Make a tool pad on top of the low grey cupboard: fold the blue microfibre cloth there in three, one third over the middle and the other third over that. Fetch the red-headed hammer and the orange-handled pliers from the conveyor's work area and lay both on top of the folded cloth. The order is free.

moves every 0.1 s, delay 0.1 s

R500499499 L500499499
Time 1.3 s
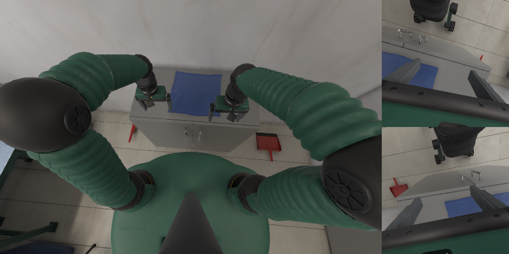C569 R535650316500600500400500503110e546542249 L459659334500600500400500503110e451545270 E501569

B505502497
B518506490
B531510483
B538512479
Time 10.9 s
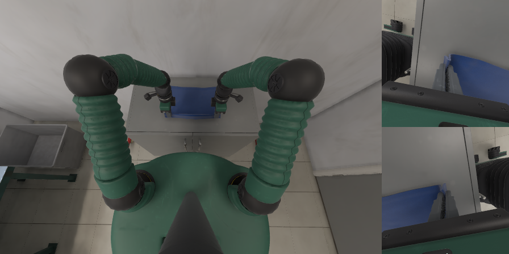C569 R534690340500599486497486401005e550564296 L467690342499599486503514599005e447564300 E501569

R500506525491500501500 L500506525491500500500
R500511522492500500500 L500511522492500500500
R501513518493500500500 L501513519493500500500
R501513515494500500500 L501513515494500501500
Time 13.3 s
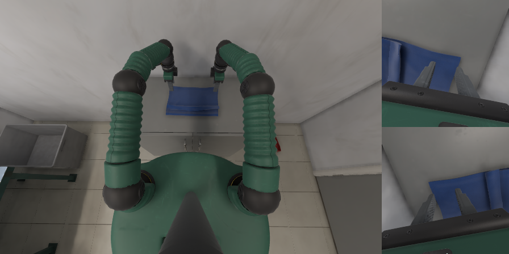C569 R536689387500600499497499400046e548593314 L469690389500600500503500600046e452594317 E501569

hold
hold
hold
R497500476497500500488 L502500476496500500488
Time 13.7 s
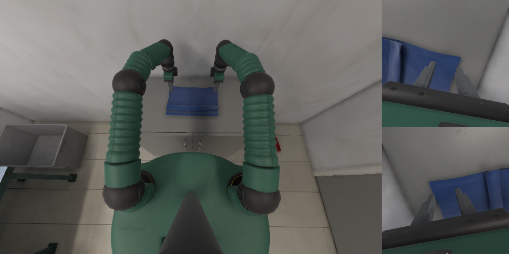C569 R536689388500600500497500400046e548594314 L469689390500600500503500600046e452593317 E501569

R493501452493500500475 L504500453493500500475
R491500442492500500500 L505499443493500500500
R491500442492500500487 L505499442492500500484
R491501444492500500500 L505501444491500500500
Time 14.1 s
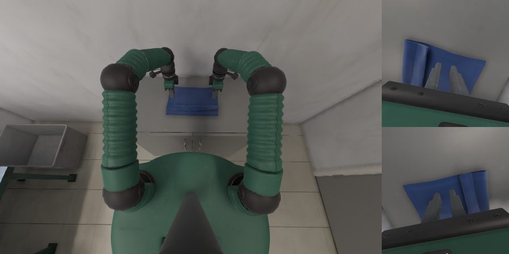C569 R533690369500600492497492400014e549583310 L471690371500600492503508600015e450583313 E501569

R491503447491500500492 L505502447492500500491
R493506455492500500500 L504505456493500500500
R495509467494500501500 L503509468494500500500
R497514485 L502515485
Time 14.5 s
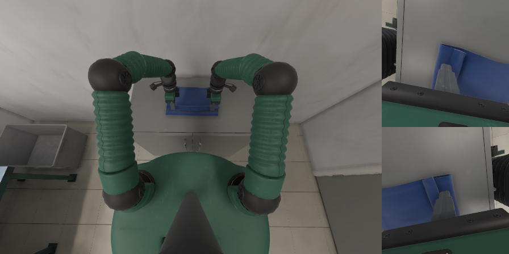C569 R529692349500598481497481402000e548574305 L472692351500598482503518598000e449575308 E501569

R499517501 L502517501
R500512513 L501511513
R501503521 L500503520
R501499523 L500499523
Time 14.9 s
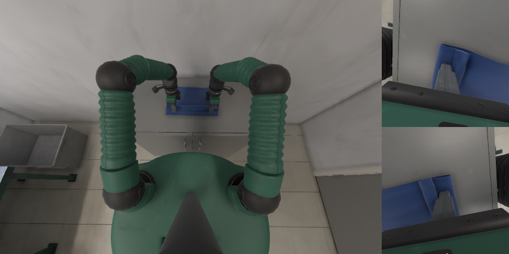C569 R529698351499598479497479402000e548579308 L473698353500598479503521598000e450579311 E501569

R501498523 L500498523
R501499523 L501499523
R501499524 L501499524
R501499524 L501499524
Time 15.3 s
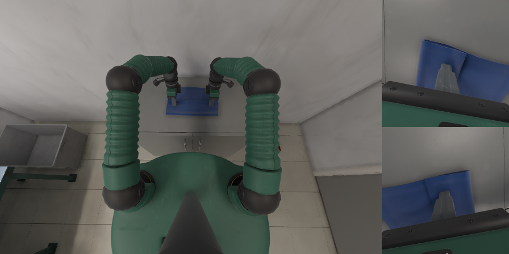C569 R529698361499598479497479402000e548587312 L473698363500598479503521598000e451587315 E501569

R501498524501500500512 L500498523501500500512
R503495524503500499500 L498495524503500500500
R506491525506500499523 L497491525505500500523
R510487526508500500500 L495487526508500500500
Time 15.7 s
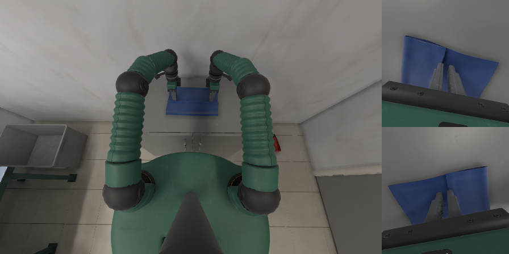C569 R530697372500598481497481402018e546596315 L473697374500598481503519598018e453596318 E501569

R512484527510500500520 L494484527511500500520
R513482527512500500500 L493482527512500500500
R512483526511500500500 L493483525511500500500
R507489515507500500500 L495489515507500500500
